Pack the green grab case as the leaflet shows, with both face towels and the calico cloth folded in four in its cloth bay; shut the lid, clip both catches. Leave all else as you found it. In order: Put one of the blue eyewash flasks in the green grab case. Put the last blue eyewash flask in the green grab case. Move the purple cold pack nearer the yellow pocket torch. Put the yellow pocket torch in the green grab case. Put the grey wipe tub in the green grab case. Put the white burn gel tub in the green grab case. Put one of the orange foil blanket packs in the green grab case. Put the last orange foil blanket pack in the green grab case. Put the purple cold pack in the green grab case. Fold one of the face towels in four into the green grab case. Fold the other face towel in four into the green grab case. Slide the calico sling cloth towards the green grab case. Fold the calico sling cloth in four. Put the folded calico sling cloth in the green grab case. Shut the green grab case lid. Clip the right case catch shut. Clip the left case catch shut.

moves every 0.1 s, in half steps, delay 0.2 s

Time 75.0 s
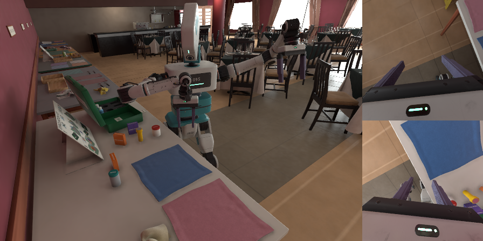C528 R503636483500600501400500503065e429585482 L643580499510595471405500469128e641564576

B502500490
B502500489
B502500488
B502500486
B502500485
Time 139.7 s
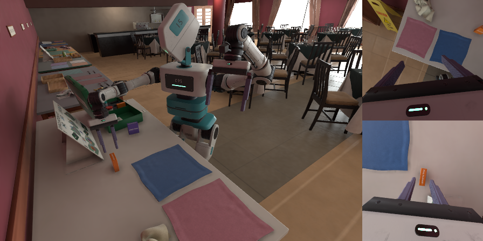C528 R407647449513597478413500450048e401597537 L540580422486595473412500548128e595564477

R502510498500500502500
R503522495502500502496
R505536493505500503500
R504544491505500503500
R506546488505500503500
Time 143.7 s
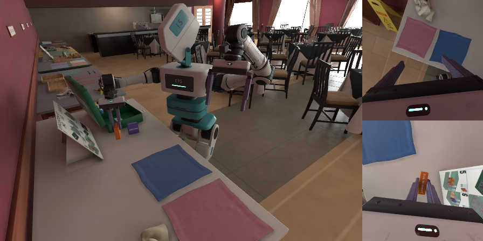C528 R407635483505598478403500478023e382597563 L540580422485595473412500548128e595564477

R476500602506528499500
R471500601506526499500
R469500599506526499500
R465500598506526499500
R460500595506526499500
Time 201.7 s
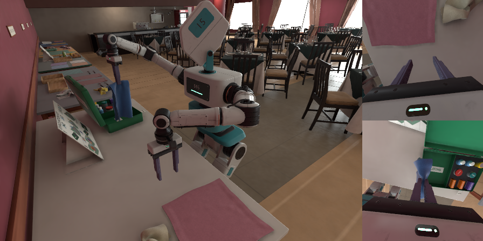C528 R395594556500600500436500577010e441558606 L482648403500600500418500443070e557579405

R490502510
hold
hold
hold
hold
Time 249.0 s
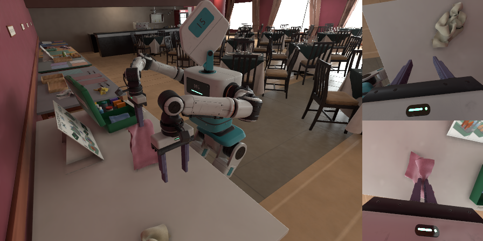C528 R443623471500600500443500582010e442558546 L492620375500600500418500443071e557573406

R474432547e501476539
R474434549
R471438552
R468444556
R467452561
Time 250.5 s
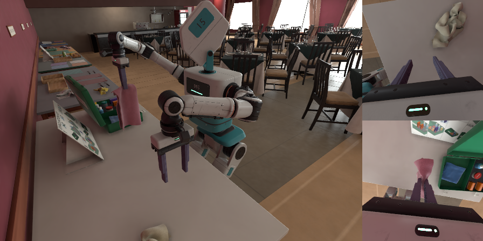C528 R415590520500600500441500581010e441549585 L492620375500600500418500443071e557573406

R460500568500498502500e501512539
R458500567500498502500e500516537
R458498567500498500500e501514531
R458498567502498500500e500512527
R458500567e501512524
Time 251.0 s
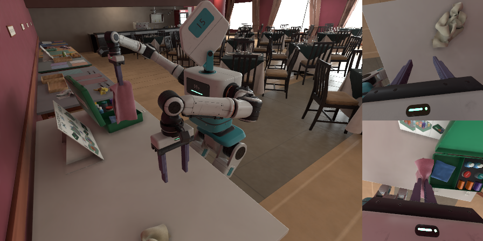C528 R404590538500600500439500579010e441552597 L492620375500600500418500443071e557574406

R458502567500498502500e501512522
R458500567500496502500e500512520
R461500564e499508515
R468500550e502504508
R477500536500498500500e501500504
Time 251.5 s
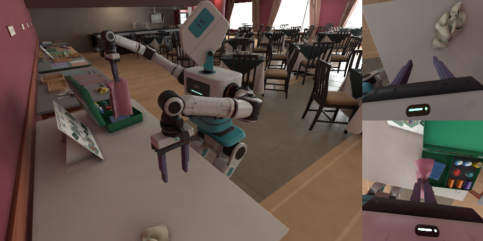C528 R392590557500600500437500577010e442555603 L492620374500600500418500443071e557573406

R489498517
hold
R500500500502500502500
hold
hold
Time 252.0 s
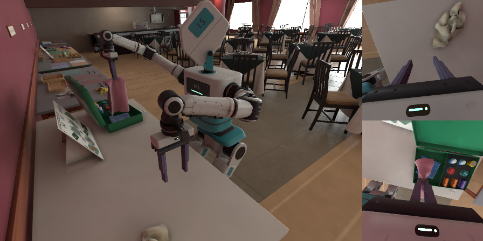C528 R387590565500600500436501577010e442556605 L492620375500600500418500443071e557573406

hold
hold
hold
hold
hold
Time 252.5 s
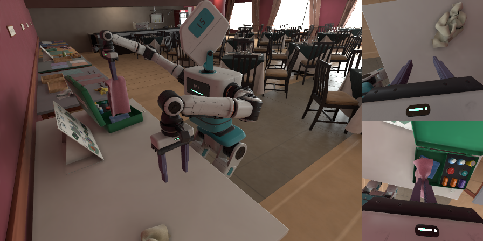C528 R387590565500600500436500577010e442555605 L492620374500600500418500443071e557573406

hold
hold
hold
R500512502500498500500
R503528503500496500500
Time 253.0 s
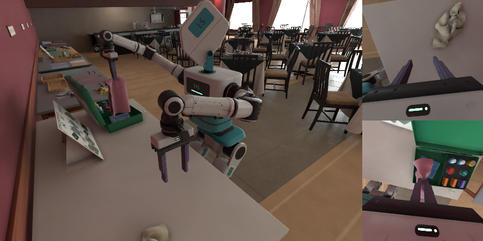C528 R387590565500600500436500577010e442555605 L492620374500600500418500443071e557573406

R504544507498496500500
R504552509498494500500
R504556509500494500500
R500556510500494500500
R493550516
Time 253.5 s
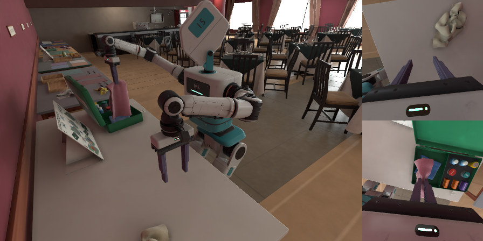C528 R388598567499600500433500575010e442561610 L492620375500600500418500443071e557573406

R486546520
R478544521e500512508
R474542520500498500500
R474540522
R474540522
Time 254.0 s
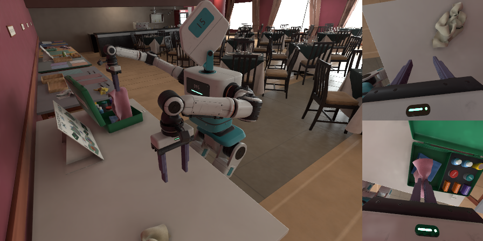C528 R385612571500600500431500573010e442567615 L492620375500600500418500443071e557573406

R472540523
R472540523
R474540522
R474540522
R474540522
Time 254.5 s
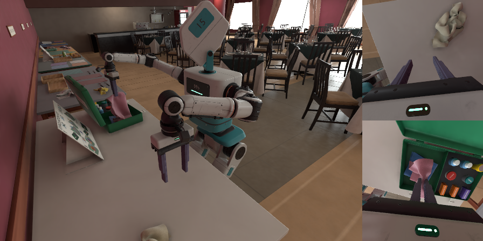C528 R378624577500600500431500572010e441571616 L492620374500600500418500443071e557573406

R474540522
R474540522
R474540522
R472540521
R474538520
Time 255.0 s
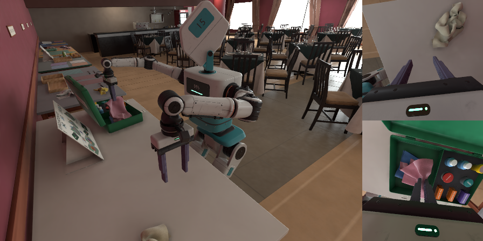C528 R371635583500600500431500572010e439575615 L492620375500600500418500443071e557573406

R479530517
R486522511
R493510506
hold
hold
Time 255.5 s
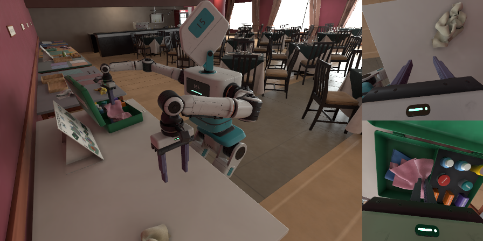C528 R365644588500600500431500572010e436579612 L492620375500600500418500443071e557573406

R500500500
hold
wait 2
R506486492
R515470484500502500500
R524456478
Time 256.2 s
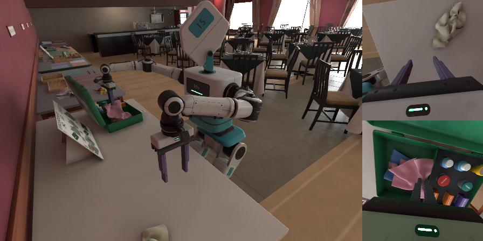C528 R365644588500600500431500572010e436579612 L492620374500600500418500443071e557573406

R529448473500502498500
R530442471502502498500
R530442469502502498500
R530442469500504500500
R530442471
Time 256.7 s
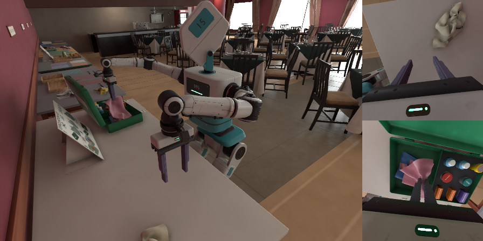C528 R372631582500600500433499574010e438575614 L492620375500600500418500443071e557573406

R530442471500502498500
R528442469500502498500e504472489
R528442469500502498500e503470487
R528442471500502498500e503474487
R529442473500502500500e503474487
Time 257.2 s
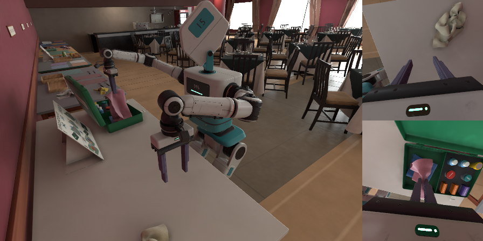C528 R379615573499600500435500576010e440570613 L492620374500600500418500443071e557573406

R525442474500502500500
R523440474
R521442475
R524448472
R529456467e508470480
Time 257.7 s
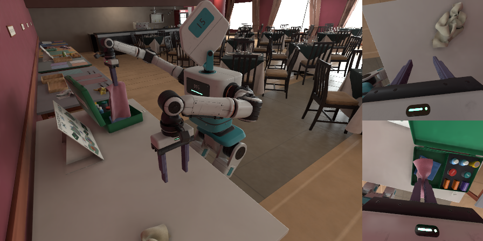C528 R387598566500600500436500577010e440562609 L492620374500600500418500443071e557573406

R535474457e507474484
R540490450e504486491
R544498449
R544502451
R540510452
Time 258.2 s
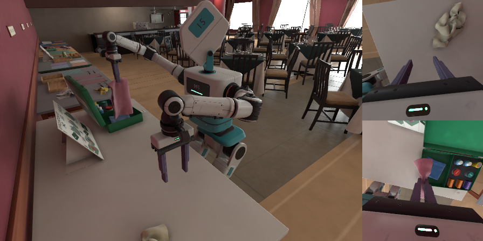C528 R396591555499600500436499577010e442556605 L492620374500600500418500443071e557573406

R535522457
R524536470
R511548485e496514511
R505554495e497516515
R502554500
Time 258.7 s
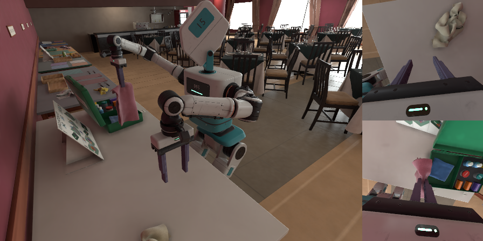C528 R405597544500600500436499577010e441556603 L492620374500600500418500443071e557573406

R500544502
R500528500
R500514500
hold
hold
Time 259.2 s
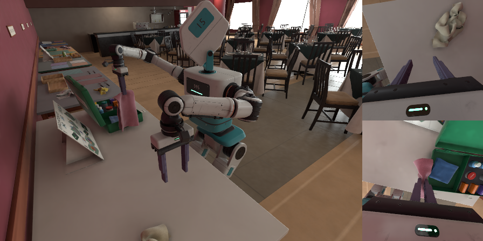C528 R405608544500600500436500577010e440561607 L492620375500600500418500443071e557573406

hold
hold
hold
hold
hold
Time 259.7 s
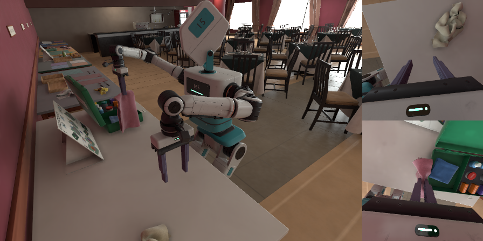C528 R405608544500600500436500577010e440561607 L492620374500600500418500443071e557573406

hold
hold
hold
hold
hold
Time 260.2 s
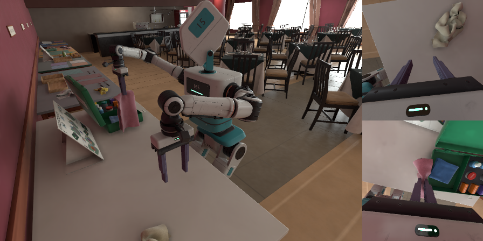C528 R405608544500600500436500577010e440561607 L492620374500600500418500443071e557573406

R498500502
R490502510
R482504520
R473506533
R466506540
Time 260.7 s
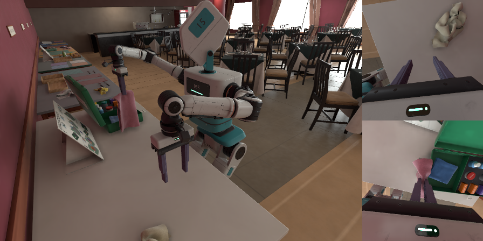C528 R404608545500600500436500577010e440562607 L492620374500600500418500443071e557573406

R463506543
R463508545e503506512
R465512543e505504513
R464512541
R464514541
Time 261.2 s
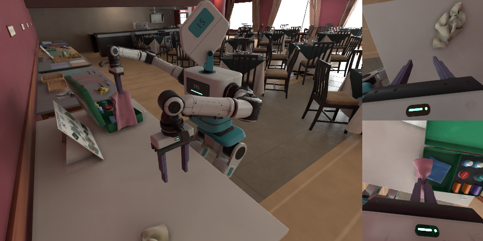C528 R394611556501600500436501577010e440565611 L492620375500600500418500443071e557573406

R466518540
R468518540
R468520538
R468520538
R469520536
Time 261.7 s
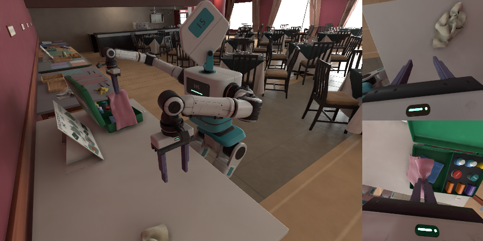C528 R385615568500600500436501577010e440568614 L492620374500600500418500443071e557573406

R469520536
R471522533
R474522530
R474522530
R476522530e498502498
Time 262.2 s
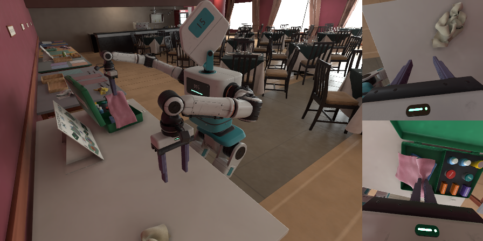C528 R377621577500600500436501577010e440571614 L492620375500600500418500443071e557573406

R476522528e497500497
R477520526
R479522525
R477522526
R479520523
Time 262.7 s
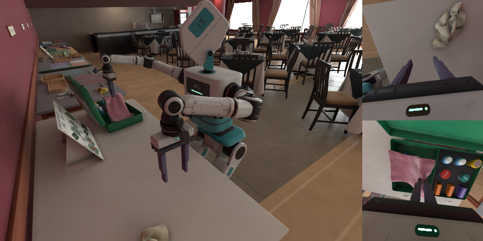C528 R371627585500600500436500577010e439573614 L492620374500600500418500443071e557573406

R484516518
R489510513
R494504508
hold
R500500500
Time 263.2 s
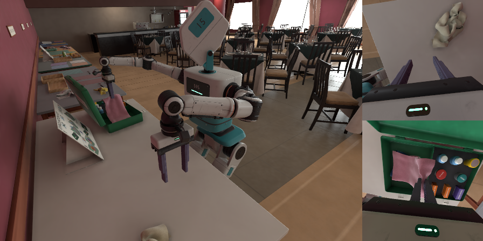C528 R366632590500600500436500577010e437575612 L492620375500600500418500443071e557573406

hold
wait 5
R500502500
R500512498
R501524496
R501536494
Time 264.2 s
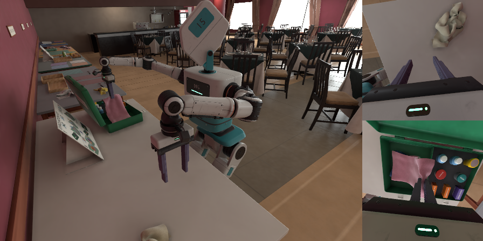C528 R366632590500600500436500577010e437575612 L492620374500600500418500443071e557573406

R502544491
R507542486502502502500
R512536479505502505500
R519526473508500506500
R522518470508500508500
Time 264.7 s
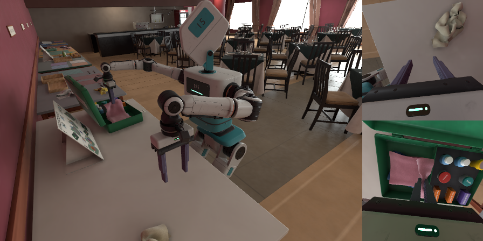C528 R367642587499600502436498577010e437578614 L492620375500600500418500443071e557573406

R522514468508500508500
R522514470510500508500
R521518473510500508500
R519520473510500508500
R519524475510500506500
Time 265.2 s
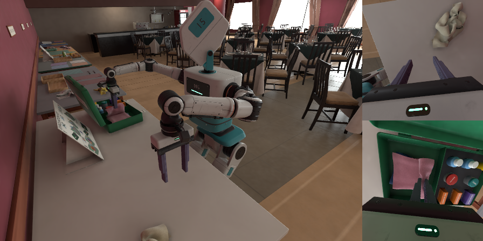C528 R372647580492599510437487576010e439579617 L492620375500600500418500443071e557573406

R518524478510500506500
R514528482508500508500
R513530485508500508500
R510532488510500508500
R506532492510498508500
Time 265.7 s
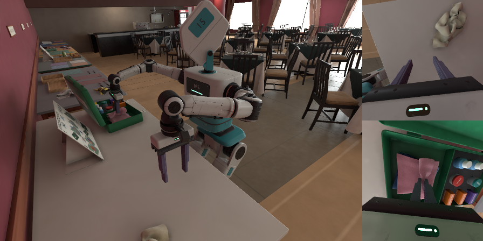C528 R377654573484597520439475575010e438580616 L492620374500600500418500443071e557573406

R505526495508498506500
R503518497505500505500
R502508498
hold
hold
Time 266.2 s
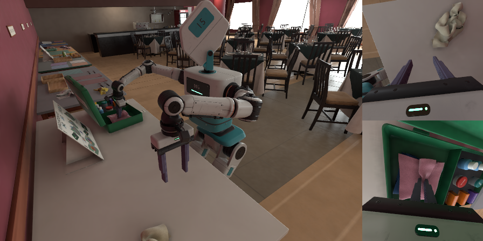C528 R379661571478594526440466572010e436581613 L492620375500600500418500443071e557573406

hold
R500500500500500500504
hold
R500500500500500500510
R500498500500500500504
R502498500500500500513
R502498498
R500498498500500500512
R502496498
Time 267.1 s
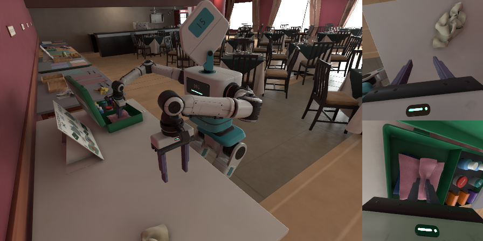C528 R379661571478594526440466572020e436581613 L492620374500600500418500443071e557573406

R502490500498500498504
R500480500495500495500
R498470500492500494500
R500464502490500492500
R497462505490500490500
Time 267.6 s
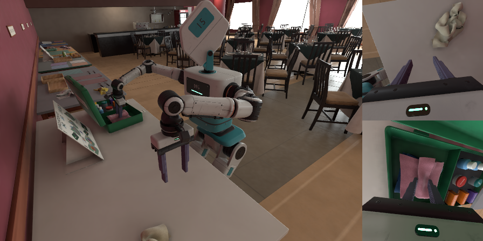C528 R379658571480595525439468573036e437581614 L492620374500600500418500443071e557573406

R492466510487500489500
R484476518485500489485
R476488528485500487500
R473498533485500487472
R473504533487500489500
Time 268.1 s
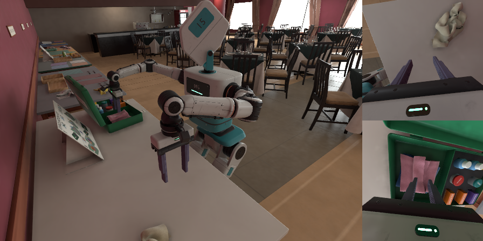C528 R377649573489598513437483576036e439580617 L492620374500600500418500443071e557573406

R474504530488500490472
R480502521490500492500
R489500513495500495500
hold
hold
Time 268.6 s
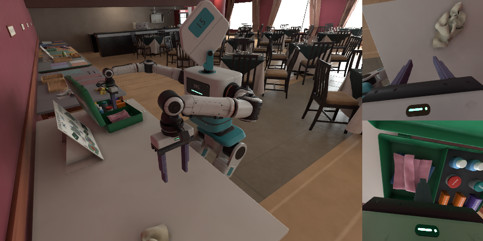C528 R371649581500600500436499577000e438582616 L492620375500600500418500443071e557573406

hold
hold
R502514500
R502528500
R503542497
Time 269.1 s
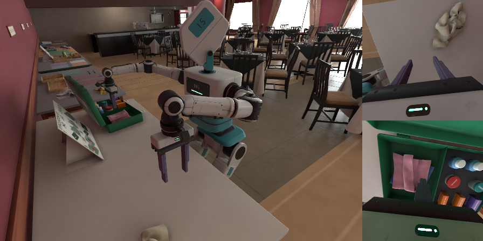C528 R370649582500600500436500577000e437582615 L492620374500600500418500443071e557573406

R505548495
R508546492
R511538487
R516520480e503498503
R521506475
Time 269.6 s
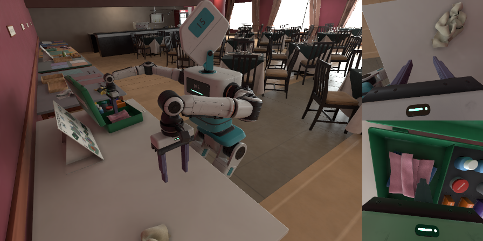C528 R371660581500600500436500577000e437585616 L492620375500600500418500443071e557573406

R522498472
R523500474
R523500474500500500500
R522500472
R522500472
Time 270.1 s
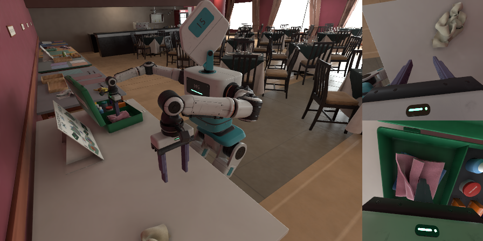C528 R377663574500600500436500577000e438585617 L492620375500600500418500443071e557573406

R522500472
R522498472
R521490475
R514468482
R508448490e504480501
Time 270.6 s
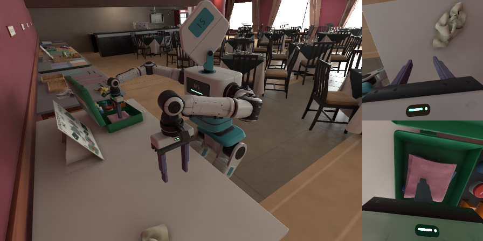C528 R383662567500600500436499577000e438585617 L492620375500600500418500443071e557573406

R505438495
R505436495
R503450497
R502466498
R500484498
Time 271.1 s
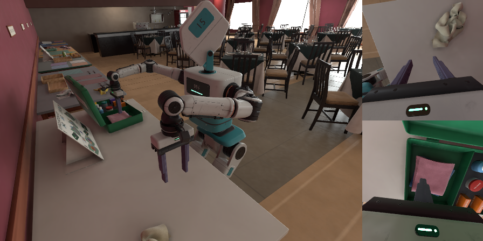C528 R385649564500600500436500577000e439581617 L492620374500600500418500443071e557573406

hold
R500500500
hold
L500502498
L496514493495500505500
L493528487490500512500
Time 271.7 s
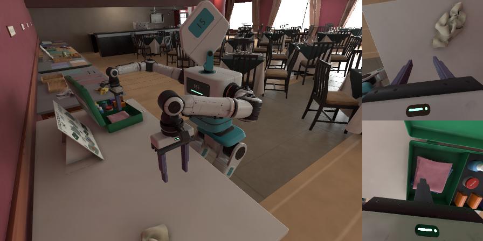C528 R386644563500600500436500577000e439580617 L492620374500600500418500443071e557573406

L491542479488500519500
L490554474485500524500e562526486
L487556470481500527500
L486556472481500527500
L488556472481500527500
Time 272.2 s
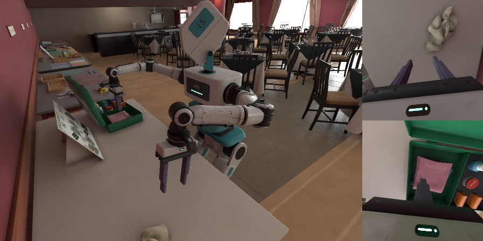C528 R386644563500600500436500577000e439580617 L490631369485598488419481444071e567578403

L488554472481500527500
L488554472484500528500
L488554472483500526500
L488554472483500524500
L486552474485500524500
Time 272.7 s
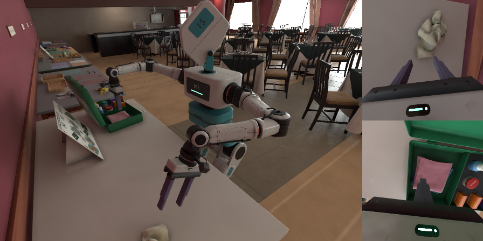C528 R386645563500600500436500577000e439580617 L486646361461588472428452450071e583588402

L485548479489502517500
L484544483492502510500
L482540486
L485536487
L490526490
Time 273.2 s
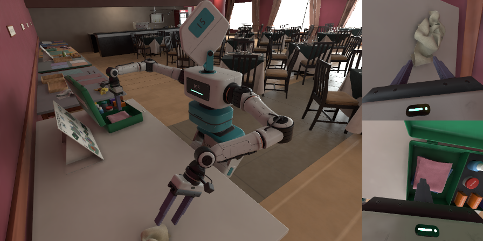C528 R386644563500600500436500577000e439580617 L482660356448577464436436457071e588594403

L493518495
hold
hold
L500500500
hold
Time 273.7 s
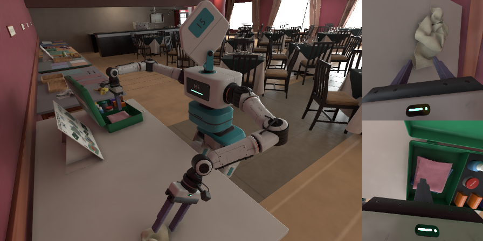C528 R386644563500600500436500577000e439580617 L479665354448577463436436457071e584596402

hold
L495502497
L492502494500500502500
L488502492
L488504490
L485504489
L485504489
L488504492
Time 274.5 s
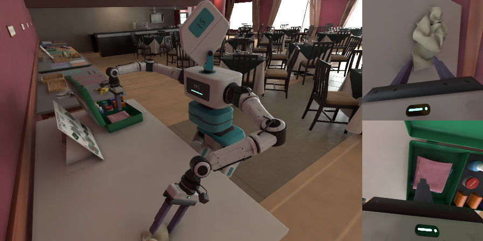C528 R386644563500600500436500577000e439580617 L477665352447577464437436456071e582597402

L494502493
L497500497e491494498
hold
L500500500
hold
